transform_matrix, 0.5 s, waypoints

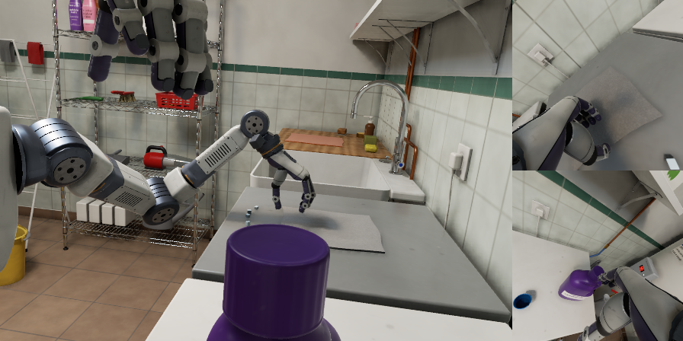R 538 72 1220, 0 0 -100, 100 0 0, 96, tips 15 -12 123, 21 106 124, 4 106 125, -13 107 122, -28 104 102. L 265 709 901, 0 0 -100, -85 -52 0, 44, tips 15 -18 125, 21 -76 125, 4 -76 125, -12 -77 122, -27 -78 109. Base. Camera 803 -118 1228, -60 76 -24, 77 63 7
right matrix: 0.000 1.000 0.000 0.538 1.000 0.000 0.000 0.072 0.000 0.000 -1.000 1.220; gripper: 0.096; thumb: 0.015 -0.012 0.123; index: 0.021 0.106 0.124; middle: 0.004 0.106 0.125; ring: -0.013 0.107 0.122; little: -0.028 0.104 0.102
left matrix: 0.523 -0.852 0.000 0.265 -0.852 -0.523 -0.002 0.709 0.002 0.001 -1.000 0.901; gripper: 0.044; thumb: 0.015 -0.018 0.125; index: 0.021 -0.076 0.125; middle: 0.004 -0.076 0.125; ring: -0.012 -0.077 0.122; little: -0.027 -0.078 0.109
base: 0.000 0.000 0.000

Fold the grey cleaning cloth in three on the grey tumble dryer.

left matrix: 0.523 -0.850 0.071 0.263 -0.853 -0.521 0.042 0.706 0.001 -0.083 -0.997 0.865; gripper: 0.043; middle: 0.004 -0.077 0.125; little: -0.027 -0.079 0.109
